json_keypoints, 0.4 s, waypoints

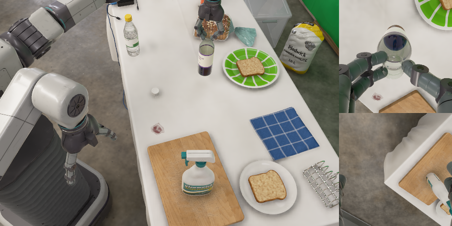R 486 64 375, 0 0 -100, 0 100 0, 126, tips 0 -75 146, 12 74 147, -12 74 147. L 469 732 255, 0 0 -100, 99 14 0, 17, tips 0 16 144, 12 -18 146, -12 -17 146. Camera 843 -110 1046, -32 47 -82, 84 54 -2
{"right": {"points": [486.0, 64.5, 494.6, 485.8, -8.8, 374.8, 485.6, 137.3, 374.4], "thumb": [0.0, -74.9, 145.6], "index": [11.5, 73.6, 146.7], "middle": [-11.5, 73.6, 146.7]}, "left": {"points": [469.3, 731.8, 375.2, 487.3, 734.8, 255.2, 450.6, 729.7, 255.2], "thumb": [0.0, 16.3, 144.0], "index": [11.5, -18.2, 145.5], "middle": [-11.5, -17.4, 145.8]}}

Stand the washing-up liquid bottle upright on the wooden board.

{"right": {"points": [485.8, 64.3, 494.7, 485.7, -8.8, 374.7, 485.5, 137.3, 374.6]}, "left": {"points": [503.7, 570.1, 377.6, 514.2, 573.9, 257.6, 493.0, 566.9, 257.6], "thumb": [0.0, -2.2, 135.4], "index": [11.5, -2.4, 139.4], "middle": [-11.5, -1.9, 139.7]}}
